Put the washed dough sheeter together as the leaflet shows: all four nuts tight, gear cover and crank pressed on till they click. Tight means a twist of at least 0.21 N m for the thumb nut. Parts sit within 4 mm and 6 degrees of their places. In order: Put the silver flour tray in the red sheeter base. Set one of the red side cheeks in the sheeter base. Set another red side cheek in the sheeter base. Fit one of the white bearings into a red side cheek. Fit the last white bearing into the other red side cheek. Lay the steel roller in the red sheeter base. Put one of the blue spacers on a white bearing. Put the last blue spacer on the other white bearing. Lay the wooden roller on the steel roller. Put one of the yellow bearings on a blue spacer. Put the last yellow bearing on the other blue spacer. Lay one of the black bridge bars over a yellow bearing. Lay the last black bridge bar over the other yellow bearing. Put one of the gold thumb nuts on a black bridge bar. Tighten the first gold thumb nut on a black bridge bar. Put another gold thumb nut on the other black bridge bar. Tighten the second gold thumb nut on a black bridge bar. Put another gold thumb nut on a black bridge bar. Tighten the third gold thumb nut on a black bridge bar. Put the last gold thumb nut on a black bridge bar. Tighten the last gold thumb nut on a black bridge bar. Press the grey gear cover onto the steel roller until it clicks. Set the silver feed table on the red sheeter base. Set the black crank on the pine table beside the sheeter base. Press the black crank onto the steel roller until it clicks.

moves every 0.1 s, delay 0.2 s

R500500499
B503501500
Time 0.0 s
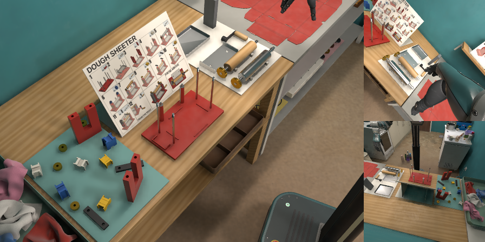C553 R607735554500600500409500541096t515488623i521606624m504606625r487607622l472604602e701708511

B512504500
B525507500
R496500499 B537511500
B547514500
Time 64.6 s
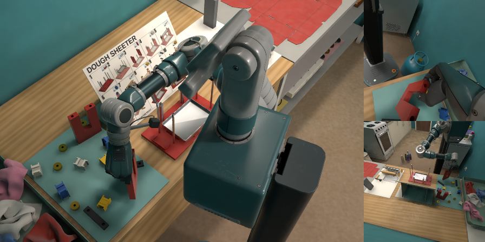C553 R457762396501599514501514401018t515522624i515565625m506545562r490543556l478541551e508713473

R497475510501508500500e505485509
R496477514501512500500e510484511
R496478517501514500500e513485511
R496479518501515500500e514487510
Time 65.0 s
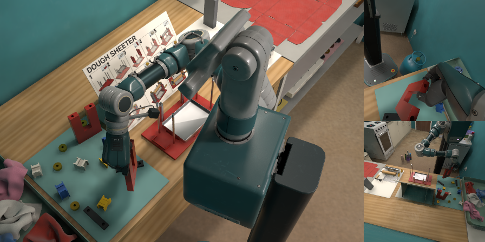C553 R456753400501599514494514401018t515522624i515565625m506545562r490543556l478541551e508708475

R496480518501514500500e515487509
R495479518501514500500e515487509
R495478519501515500500e514486508
R495478519501515500500e513487508
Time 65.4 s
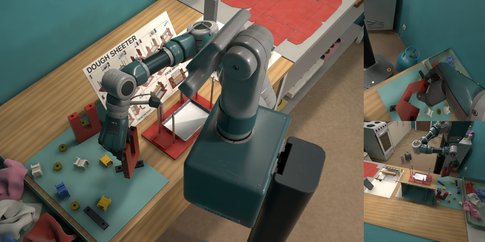C553 R455745407504599514474514404018t515522624i515565625m506545562r490543556l478541551e514703479

R495478518501515500500
R496478518502514500500
R496477519502514500500
R496479519501514500500t503539484
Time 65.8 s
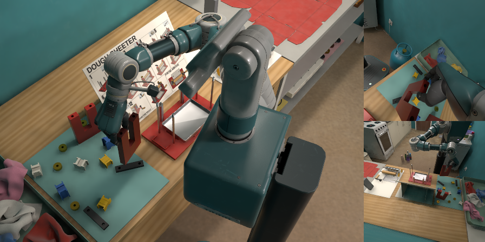C553 R453738414506599512457514411018t515522624i515565625m506545562r490543556l478541551e519698482

R496480520501515500500
R497482519501515500500
R498483520501515500500
R501484519501514500500
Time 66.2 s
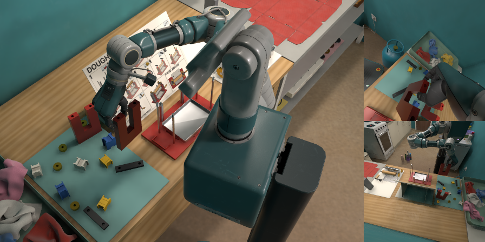C553 R451729424509599512438514423018t514522624i515565625m506545562r490543556l478541551e524694484

R503484519501514499500
R505485518501514499500
R506486518501515500500
R507489518501515500500
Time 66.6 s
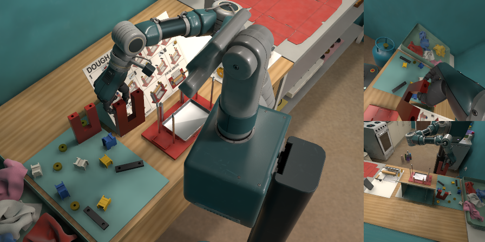C553 R451724432511599510424515437018t514522624i515565625m506545562r490543556l478541551e529690486

R508491518501515500500
R509493518500514499500
R510494519500514499500
R511495520501514499500
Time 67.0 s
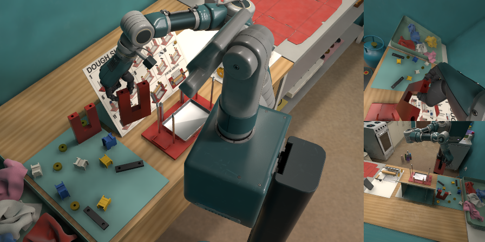C553 R453720440512599507412514454018t514522624i515565625m506545562r490543556l478541551e537687486

R512496520501515500500
R513496520501515500500
R514495520500515499500
R514494520501514499500
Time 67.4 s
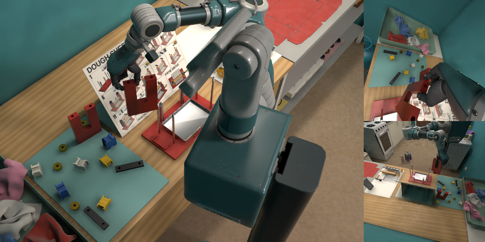C553 R458719448513599504405514473018t514522624i515565625m506545562r490543556l478541551e546684486

R514495520501514499500
R514496520501514499500
R515496519500515499500
R515496518500515500500
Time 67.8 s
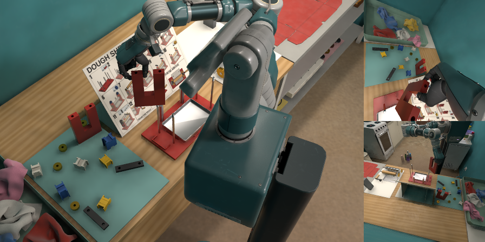C553 R462718456514599502402514490018t514522624i515565625m506545562r490543556l478541551e556681485

R515496517500514500500
R516496518500513499500
R517497519500512499500
R519498521500511499500
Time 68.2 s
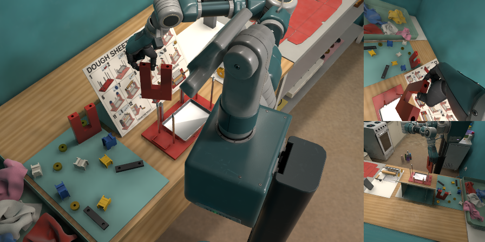C553 R468718464514599499401514510018t514522624i515565625m506545562r490543556l478541551e565677483

R522498522500510499500
R525498522500509499500
R526498521500509499500e528490485
R526498520500509499500e526491485
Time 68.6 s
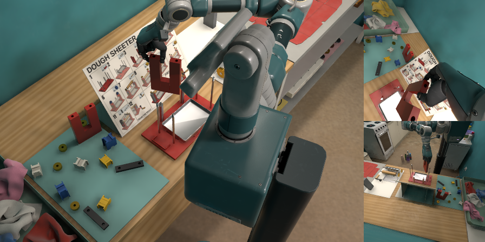C553 R476717474514599496405514527018t514522624i515565625m506545562r490543556l478541551e574673479

R526497520499509499500e524491485
R526496521499509500500e524489483
R527498521499509499500e523491483
R527497521500508499500e519493484
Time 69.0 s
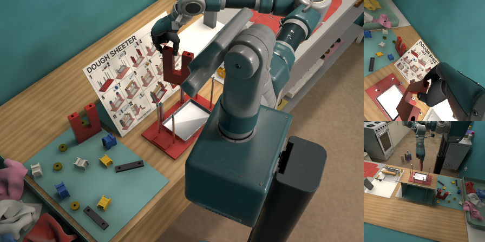C553 R487717483513599493409515538018t514522624i515565625m506545562r490543556l478541551e584669473

R526496521500508499500
R526497521500509499500
R528497521499509499500
R528497521499509499500
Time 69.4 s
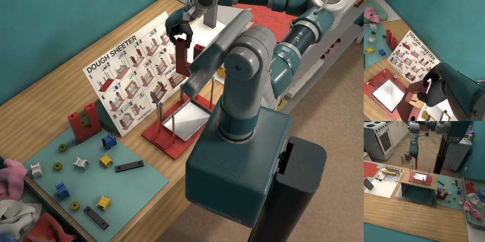C553 R497717493512599492414515549018t514522624i515565625m506545562r490543556l478541551e592665467

R527498520499509499500
R524501517500508499500
R519503513500506499500
R511506507
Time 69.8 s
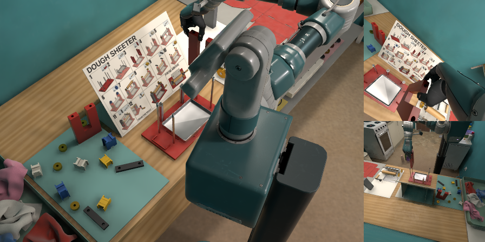C553 R508717502511599489421516559018t514522624i515565625m506545562r490543556l478541551e597662461

R503508501
R499506498500501500500
hold
hold
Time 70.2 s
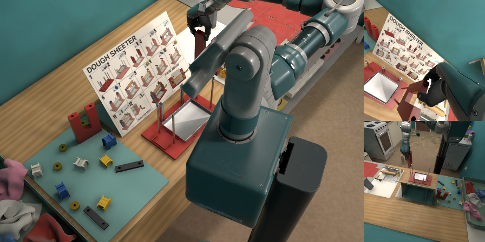C553 R512721505511599489423516562018t514522624i515565625m506545562r490543556l478541551e599661459

hold
hold
hold
R499497499
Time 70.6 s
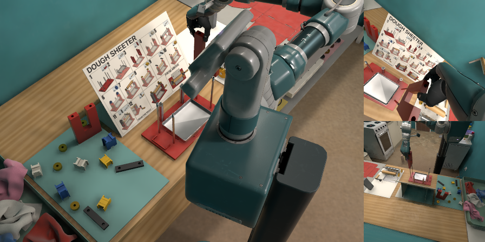C553 R511721505510599489424515563018t514522624i515565625m506545562r490543556l478541551e599661459

Rt506539484i507464483
hold
R500498498499500499500
hold
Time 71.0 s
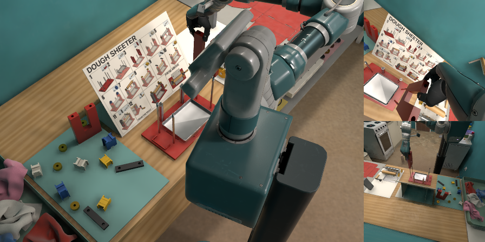C553 R511721505510599489424515563018t514522624i515565625m506545562r490543556l478541551e599661459

hold
R500498499
R500499498
R500500498
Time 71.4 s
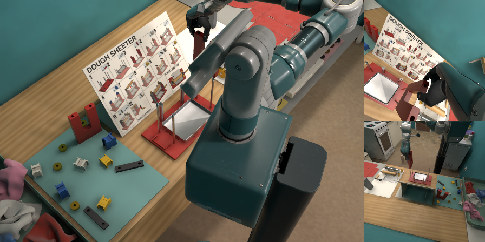C553 R511721505511599488424516563018t515522624i515565625m506545562r490543556l478541551e599661459

R500501498500501500500
R500501498
R499502499500502499500
R500501499
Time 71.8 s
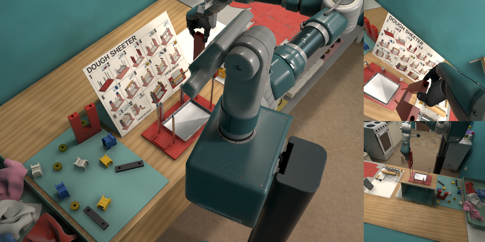C553 R511722505510599488424515563018t515522624i515566625m506545562r490543556l478541551e599661459

R500501499
hold
hold
hold
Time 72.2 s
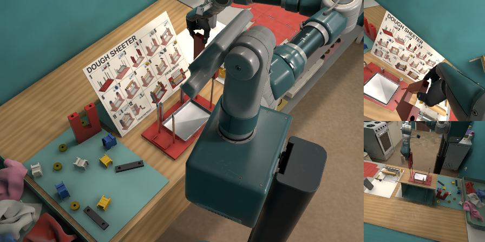C553 R511723505511599488425516564018t515522624i515566625m506545562r490543556l478541551e599661459

R500498499
R501499499
R502500499
R501501499
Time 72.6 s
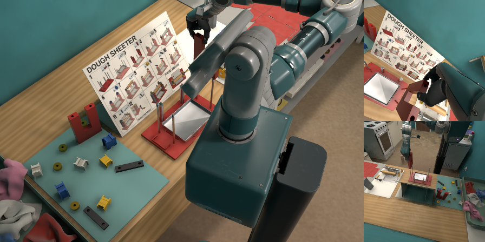C553 R511723505511599488425516564018t515522624i515566625m506545562r490543556l478541551e599661459

R501501498
R500501498e501504501
hold
R500498498
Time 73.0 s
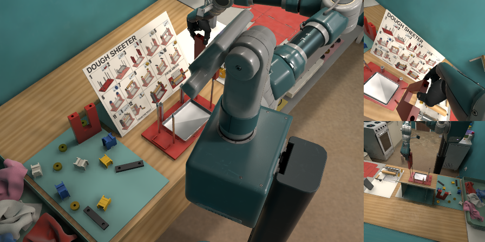C553 R512724505511599488425516564018t515523624i515566625m506545562r490543556l478541551e599661459

hold
R500498499
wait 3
R500497498
hold
R499496498
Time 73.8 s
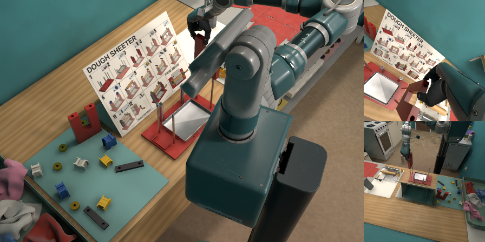C553 R512724505511599488425516564018t515522624i515566625m506545562r490543556l478541551e599662459

hold
hold
R499497498
hold
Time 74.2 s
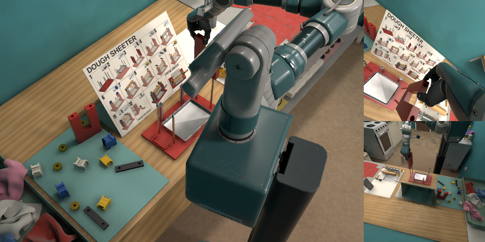C553 R512724505511599488425516564018t515523624i515566625m506545562r490543556l478541551e599662459

hold
R500498499
hold
hold
hold
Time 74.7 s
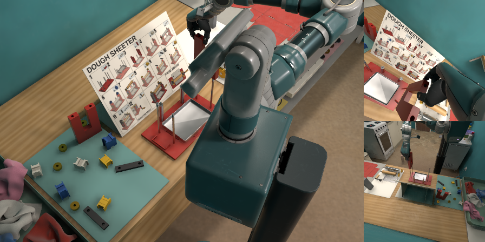C553 R511724505511599488425516564018t515523624i515566625m506545562r490543556l478541551e599662459

R500499498
R499500498
R499501498t504539485
R499501498
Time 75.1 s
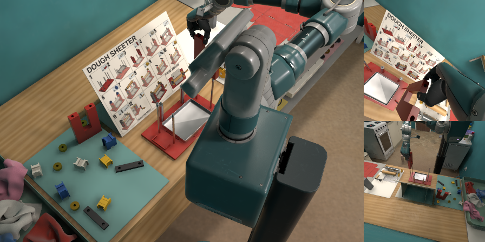C553 R512724505511599488425516564018t515523624i515566625m506545562r490543556l478541551e599662460

hold
R499500498
R499501499
R499502498
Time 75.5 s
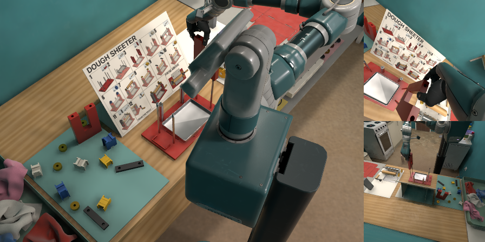C553 R511725505511599488425516564018t515522624i515566625m506545562r490543556l478541551e599662460

R500501498
R500501498
R501501498
R501502498
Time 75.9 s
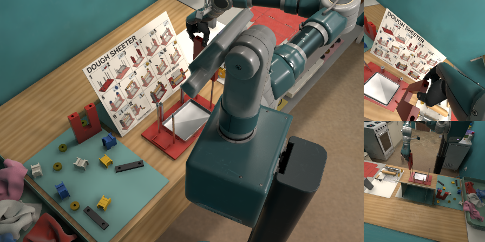C553 R511726505511599488425516564018t515522624i515566625m506545562r490543556l478541551e599662460

R501502498
R500502499
R499501499
R499501499
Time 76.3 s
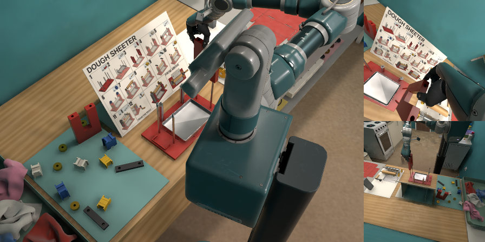C553 R511728505511599488425516564018t515522624i515566625m506545562r490543556l478541551e599662460

R500501499
R500501499
R500500498t503539484
hold
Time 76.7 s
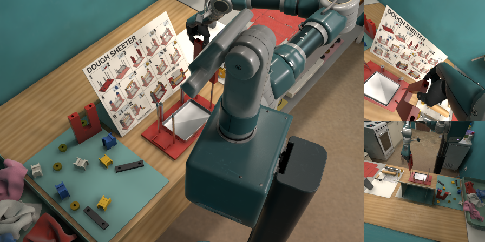C553 R511730505511599488425516564018t515522624i515566625m506545562r490543556l478541551e598662460

hold
hold
R500499499
R500501499
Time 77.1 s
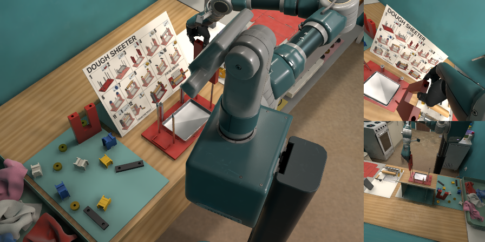C553 R511730505511599488425516564018t514523624i515566625m506545562r490543556l478541551e598662460

R500504498
R500504498
R500504498
R500504498
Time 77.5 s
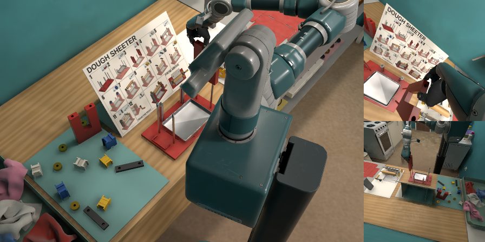C553 R511731505511599488425516564018t514523624i515566625m506545562r490543556l478541551e598662461

R501504498
R501504498
R500504499
R500504499
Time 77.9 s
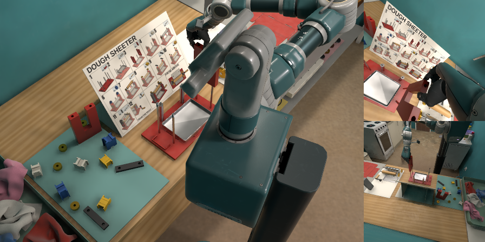C553 R511734505511599488425516564018t514523624i515566625m506545562r490543556l478541551e598662461

R500504499
R500504499
R500504498
R500503498
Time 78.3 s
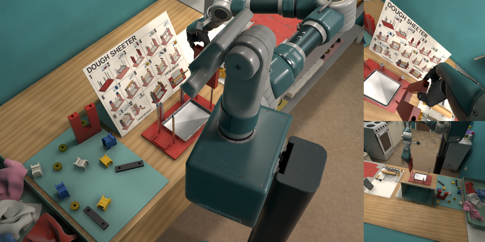C553 R512737505511599488425516564018t514523624i515566625m506545562r490543556l478541551e597662461

R500503498
R500504498
R500504498t506539484i507464483
R499503498
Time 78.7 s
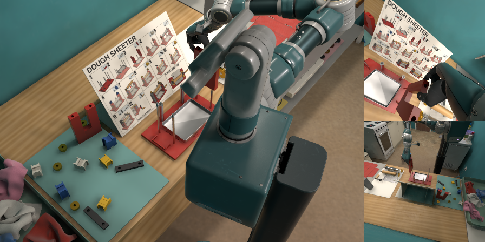C553 R512739505511599488425516564018t514523624i515566625m506545562r490543556l478541551e597662462

R499503498
R499503498
R500504499
R500504499
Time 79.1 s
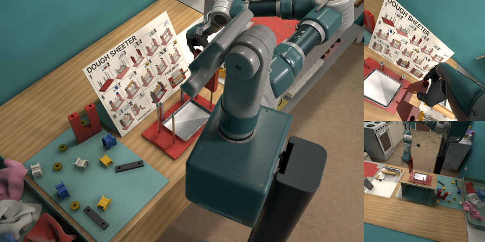C553 R511741505511599488425516564018t515523624i515566625m506545562r490543556l478541551e596662463

R500505499
R500504499
R500504499
R500503498
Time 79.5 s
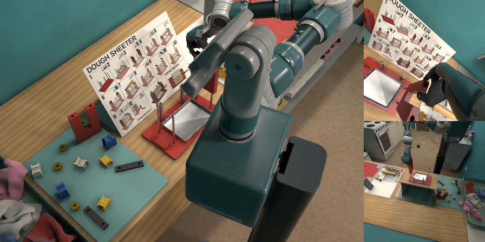C553 R511744505511599488425516564018t515523624i515566625m506545562r490543556l478541551e595662463

R500503498
R500504498
R500504499
R500504499
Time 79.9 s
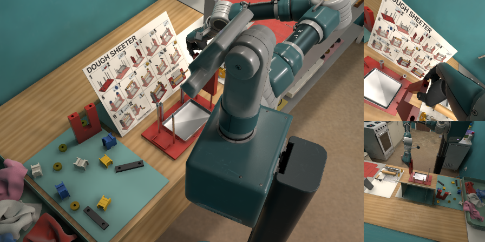C553 R511746505511599488425516564018t515523624i515566625m506545562r490543556l478541551e595663464

R500504499
R499504498
R499504498
R499504498
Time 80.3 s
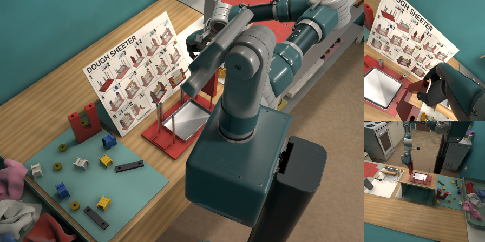C553 R511749505511599488425516564018t515522624i515566625m506545562r490543556l478541551e594663465

R499505498
R499505498
R500504498
R500504498
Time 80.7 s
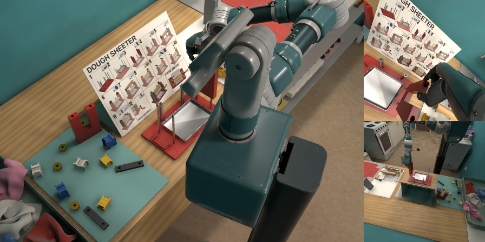C553 R511752505511599488425516564018t515522624i515565625m506545562r490543556l478541551e593663466

R500505498
R499505498
R499504498
R499503498
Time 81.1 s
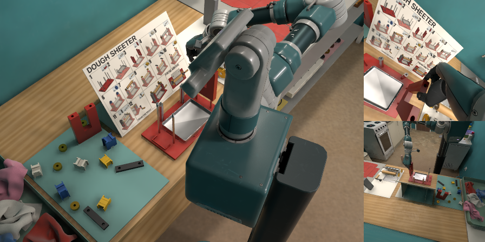C553 R511754505511599488425516564018t515523624i515566625m506545562r490543556l478541551e592664466

R499503498
R499504498
R499504498
R500504498
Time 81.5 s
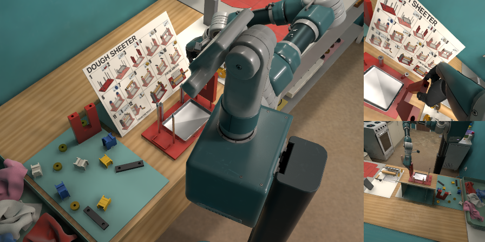C553 R511756505511599488425516564018t515522624i515566625m506545562r490543556l478541551e591664467

R500504498
R500505498
R499505498
R499504498
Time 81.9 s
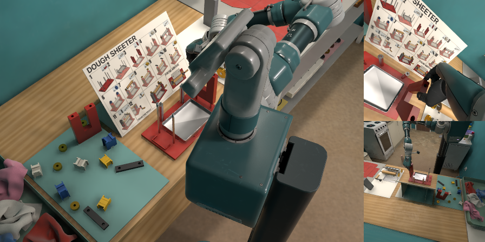C553 R511759505511599488425516564018t515523624i515566625m506545562r490543556l478541551e591665468

R499504498
R499504498
R499505498
R500504498
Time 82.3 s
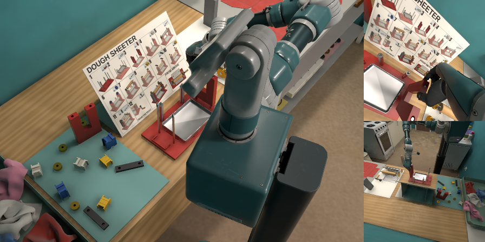C553 R511762505511599488425516564018t515522624i515566625m506545562r490543556l478541551e590665469

R500504499
R500504499
R500504499
R500504499
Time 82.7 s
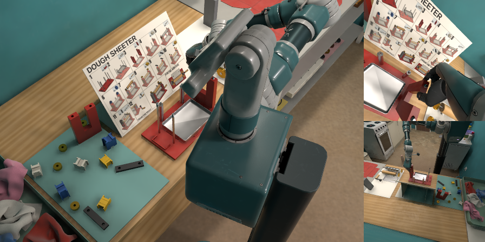C553 R511764505511599488425516564018t515522624i515565625m506545562r490543556l478541551e589666470

R500504499
R499504498
R499504498
R499504498t504539484
